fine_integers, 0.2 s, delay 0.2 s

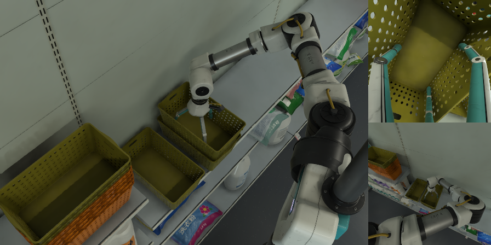R 426 -391 125, 1 0 -100, 33 94 0, 174, tips 0 -92 201, 82 45 200, -83 45 200. Base. Camera 162 447 1443, 20 -53 -82, -92 -39 2
42577,-39108,12514,5231,30879,-37,17389,0,-9180,20119,8235,4532,20018,-8273,4512,20011,0,0,0

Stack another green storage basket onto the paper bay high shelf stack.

41889,-38067,22493,4848,31058,-23,17490,0,-11271,19215,8870,5950,19534,-8761,5927,19537,-5,-10,1
